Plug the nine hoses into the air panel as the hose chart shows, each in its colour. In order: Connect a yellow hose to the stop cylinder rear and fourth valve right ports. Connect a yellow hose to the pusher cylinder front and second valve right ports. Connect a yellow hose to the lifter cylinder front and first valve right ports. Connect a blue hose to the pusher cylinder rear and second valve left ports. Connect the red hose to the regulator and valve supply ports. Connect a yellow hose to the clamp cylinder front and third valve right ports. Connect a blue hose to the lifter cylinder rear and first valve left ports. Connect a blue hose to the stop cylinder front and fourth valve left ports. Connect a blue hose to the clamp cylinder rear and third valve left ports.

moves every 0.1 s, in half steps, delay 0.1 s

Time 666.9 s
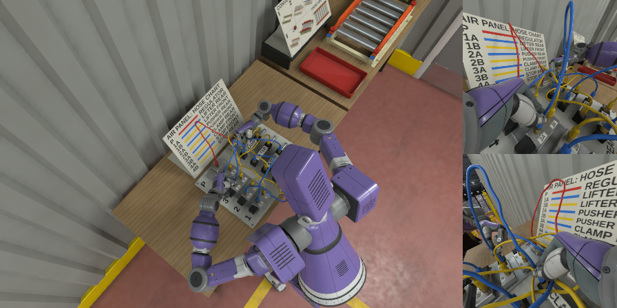C565 R508861424498567425400499502000t516539625i517554626m506545563r490542557e593822421 L495861380566570527537501407000t515462625i516446626m506456563r490457556e465842271

R499534502 L497532501
R499532502 L500532500e501502498
hold
hold
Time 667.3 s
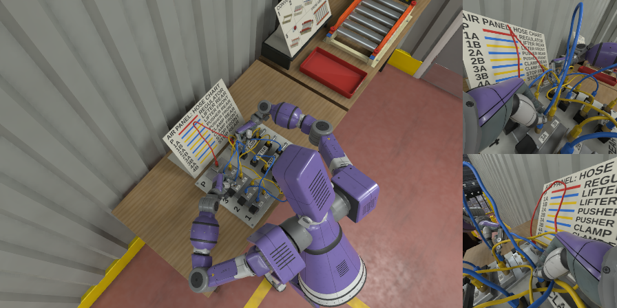C565 R508863424498566425400499502000t516539625i517554626m506545563r489543556e592823421 L495863380567569528537502407000t515462625i517446626m506455562r490457556e465842270

hold
hold
hold
hold
